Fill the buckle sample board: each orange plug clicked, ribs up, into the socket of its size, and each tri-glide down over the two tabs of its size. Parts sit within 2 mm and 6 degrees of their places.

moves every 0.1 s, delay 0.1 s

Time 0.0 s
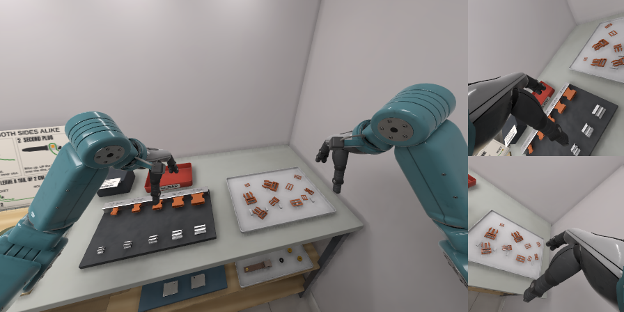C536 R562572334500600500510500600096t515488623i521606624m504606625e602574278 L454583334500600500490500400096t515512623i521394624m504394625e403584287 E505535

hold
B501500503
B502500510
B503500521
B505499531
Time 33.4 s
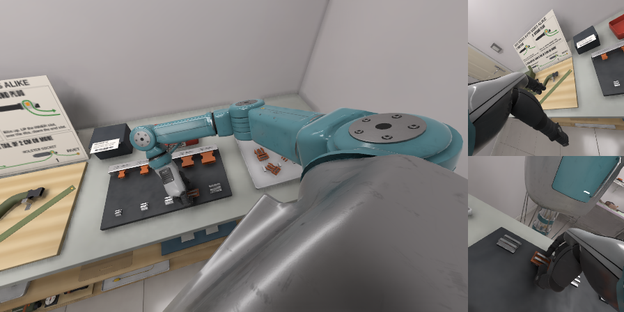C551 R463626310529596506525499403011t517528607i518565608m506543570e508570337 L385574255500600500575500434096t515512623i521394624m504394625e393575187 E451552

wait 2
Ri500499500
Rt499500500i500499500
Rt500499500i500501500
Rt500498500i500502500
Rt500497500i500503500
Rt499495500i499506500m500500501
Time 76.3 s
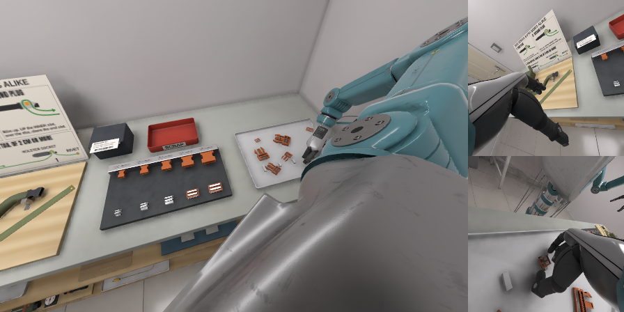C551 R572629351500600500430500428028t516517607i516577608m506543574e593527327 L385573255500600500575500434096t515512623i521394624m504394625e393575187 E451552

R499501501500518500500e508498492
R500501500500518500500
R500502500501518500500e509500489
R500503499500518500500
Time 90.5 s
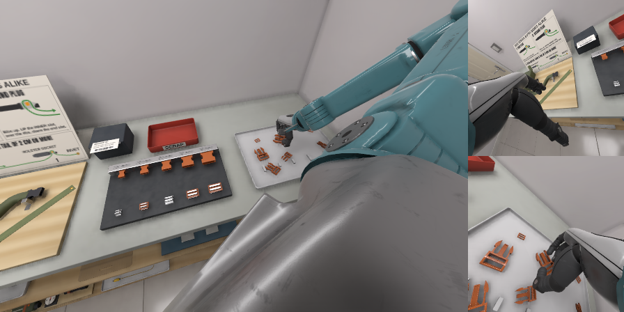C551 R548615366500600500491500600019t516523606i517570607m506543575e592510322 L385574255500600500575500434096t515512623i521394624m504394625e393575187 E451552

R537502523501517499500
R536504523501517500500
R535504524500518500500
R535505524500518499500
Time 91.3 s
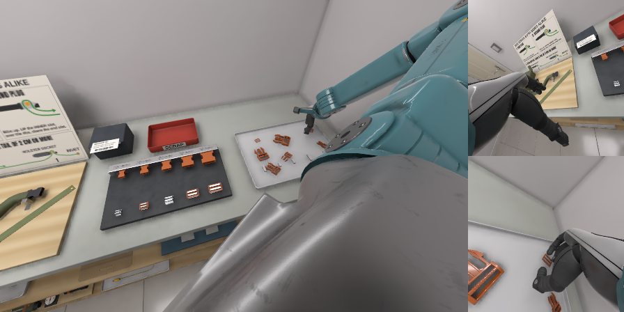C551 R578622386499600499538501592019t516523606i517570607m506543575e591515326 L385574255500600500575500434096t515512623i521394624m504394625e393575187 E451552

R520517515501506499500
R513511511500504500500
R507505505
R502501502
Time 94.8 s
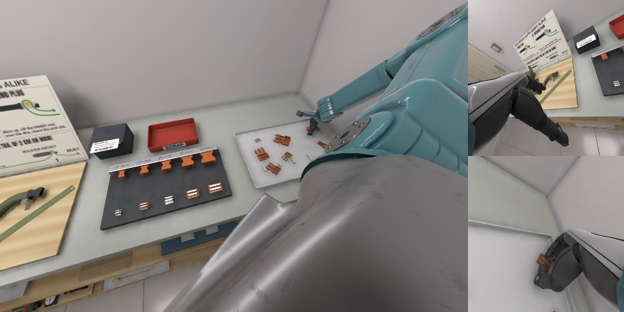C551 R585631392500600500544500590010t517528606i518563607m507543572e590524329 L385574255500600500575500434096t515512623i521394624m504394625e393575187 E451552

Rm500500497
Rm500500497
hold
R499501500t499501499i500497499m500500497
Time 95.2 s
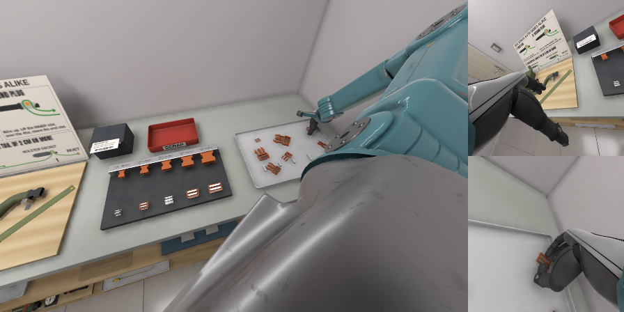C551 R586631392500600500544500590009t518529606i518563608m507543569e590524329 L385574255500600500575500434096t515512623i521394624m504394625e393575187 E451552

R499497499m500501498
R499493497500499500500
R497491490500494500500t499500499m500500501
R493492481500489500500
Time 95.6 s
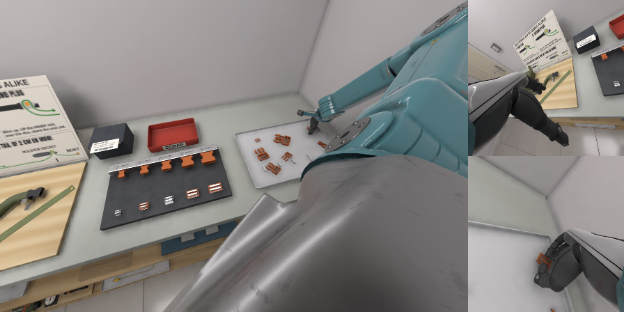C551 R585628389500600500541500591009t518529606i518563608m507544567e590521328 L385574255500600500575500434096t515512623i521394624m504394625e393575187 E451552

R491494474500485500500m500500502
R490498470499483500500i500498499
R490499469499483500500
R491500470500483500500
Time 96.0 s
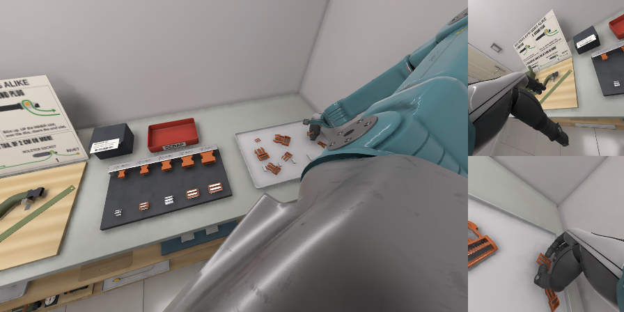C551 R581627377501600500518500598010t517529606i518562608m507544569e594516322 L385574255500600500575500434096t515512623i521394624m504394625e393575187 E451552

R491500470500483501500
R491500470499483501500e510495485
R490501470499482500500
R490502470500483500500
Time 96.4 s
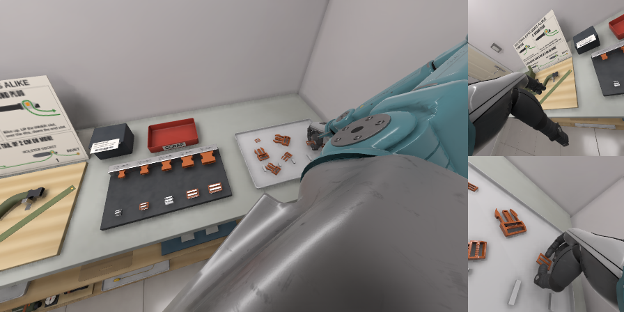C551 R576627364500600500492500600010t517529606i518562608m507544569e599514315 L385574255500600500575500434096t515512623i521394624m504394625e393575187 E451552

R491502472500485500500
R492502475500487500500
R494503480500490500500
R495504485499494501500
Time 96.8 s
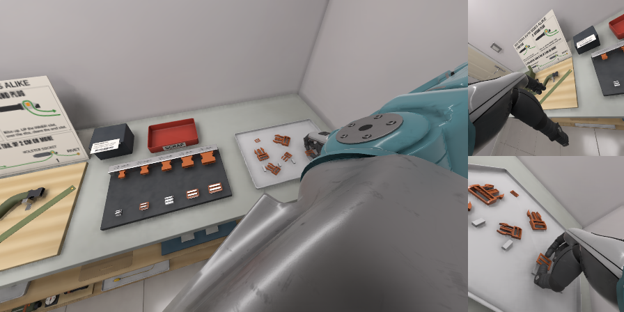C551 R573628354500600501473499596010t517529606i518562608m507544569e603515309 L385574255500600500575500434096t515512623i521394624m504394625e393576187 E451552

R498503492
R500501498500499500500
hold
hold
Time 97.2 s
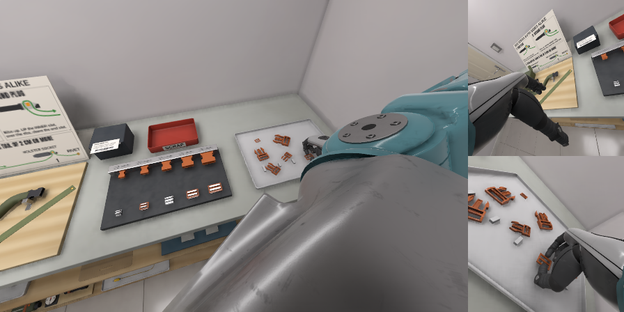C551 R572629352500600500470500595010t517529606i518562608m507544569e603516308 L385574255500600500575500434096t515512623i521394624m504394625e393575187 E451552

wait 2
R500493499
R499487499
R494485500
R485485502
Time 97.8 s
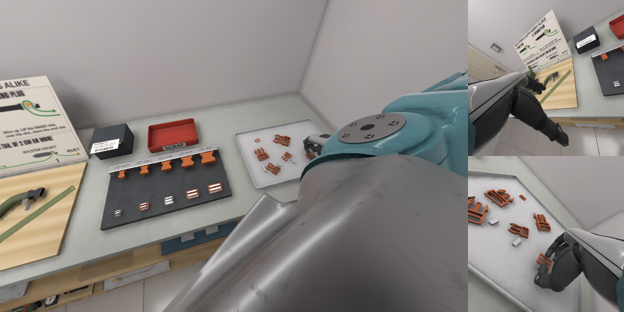C551 R572625351500600500470500595010t517529606i518562608m507544569e603512307 L385574255500600500575500434096t515512623i521394624m504394625e393575187 E451552

R469487504
R456489504
R452494503
R454499502
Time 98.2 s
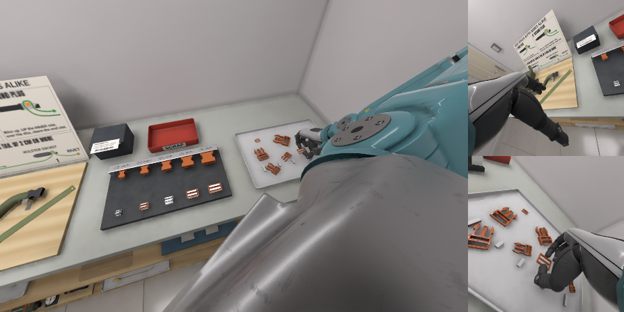C551 R557620353500600500470500595010t517529606i518562608m507544569e596509316 L385574255500600500575500434096t515512623i521394624m504394625e393575187 E451552

R455501502
R455500501
R456499499
R456499496
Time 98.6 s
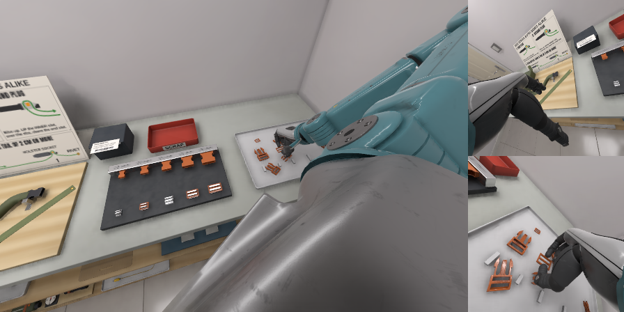C551 R538620353500600500470500595010t517529606i518562608m507544569e592518326 L385574255500600500575500434096t515512623i521394624m504394625e393575187 E451552

R455499493
R454499490
R455498488
R457498487
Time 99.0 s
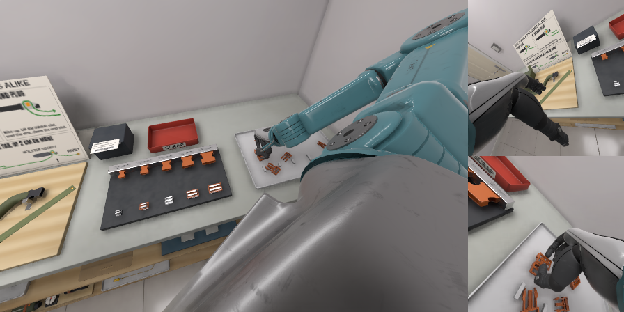C551 R518620350500600500470500595010t517529606i518562608m507544569e586534334 L385574255500600500575500434096t515512623i521394624m504394625e393575187 E451552

R459498486
R460500485
R461500483
R462501481
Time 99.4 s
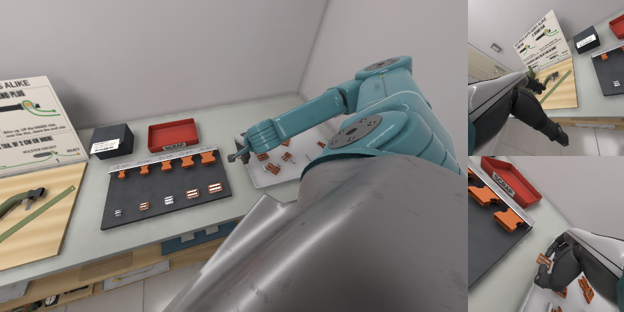C551 R501619344500600500470500595010t517529606i518562608m507544569e575554340 L385574255500600500575500434096t515512623i521394624m504394625e393575187 E451552

R462500479
R462500477
R462500474
R463500473
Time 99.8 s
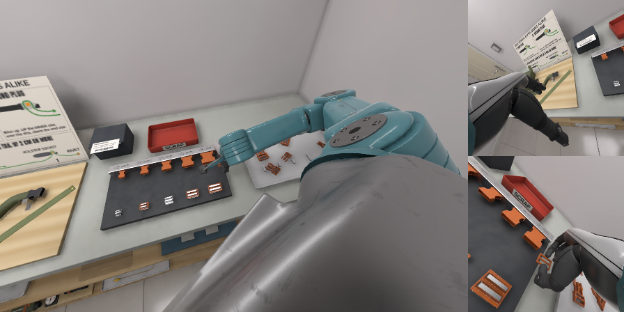C551 R484619334500600500470500595010t517529606i518562608m507544569e556572340 L385574255500600500575500434096t515512623i521394624m504394625e393575187 E451552

R464500473
R465501473
R466502473500501500500e452517489
R465502473500502500500e447497498
